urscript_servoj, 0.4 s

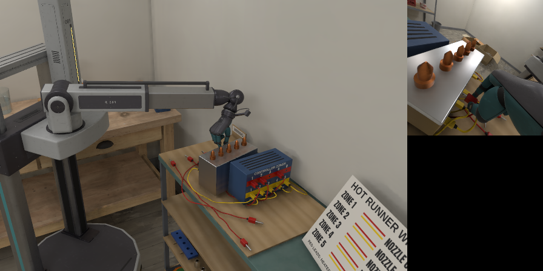R joints -33 87 264 -29 -114 145, 669 281 969, 14 -8 -99, -42 -91 2, 0, tips 15 38 121, 16 62 122, 7 32 70, -8 29 64, -17 31 56. Torso joints 704. Base. Camera 1206 -1182 1884, -35 80 -48, 92 40 1
servoj([-0.5723, 1.5162, 0.264, -0.4996, -1.9904, 2.5296])
rq_move(255)
set_thumb([0.015, 0.038, 0.121])
set_index([0.016, 0.062, 0.122])
set_middle([0.007, 0.032, 0.070])
set_ring([-0.008, 0.029, 0.064])
set_little([-0.017, 0.031, 0.056])
set_torso([0.704])
set_base([0.000, 0.000, 0.0000])

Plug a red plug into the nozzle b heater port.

servoj([-0.5642, 1.5177, 0.268, -0.5056, -1.9851, 2.5201])
set_thumb([0.021, 0.072, 0.101])
set_index([0.025, 0.020, 0.099])
set_ring([-0.008, 0.029, 0.063])
set_little([-0.016, 0.031, 0.057])
set_base([0.000, 0.000, 0.0002])
